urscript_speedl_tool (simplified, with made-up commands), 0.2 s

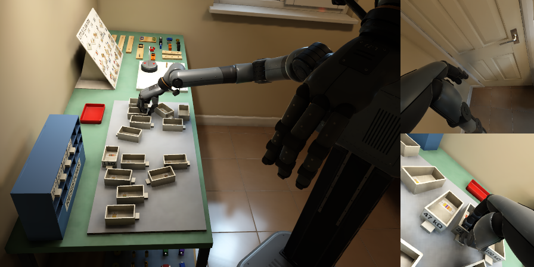R -152 775 1137, -9 100 -1, -99 -9 -14, 3, tips 17 36 124, 24 54 125, 6 57 125, -13 40 67. L 160 231 303, 0 100 0, 75 0 66, 96, tips 17 13 122, 29 -106 123, 6 -107 125, -18 -107 121. Camera 812, 6 61 79, 99 -11 0

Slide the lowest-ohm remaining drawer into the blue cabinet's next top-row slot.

right: speedl(in_tool([-0.002, 0.000, -0.008, 0.00, 0.00, 0.00]), a=5)
right: rq_move(255)
right: set_thumb([0.000, -0.014, -0.004])
right: set_index([0.002, 0.005, 0.002])
right: set_middle([0.000, -0.017, 0.000])
right: set_ring([0.000, 0.000, 0.000])
left: speedl(in_tool([0.000, 0.000, 0.000, 0.00, 0.00, 0.00]), a=5)
left: rq_move(0)
left: set_thumb([0.000, 0.000, 0.000])
left: set_index([0.000, 0.000, 0.000])
left: set_middle([0.000, 0.000, 0.000])
left: set_ring([0.000, 0.000, 0.000])
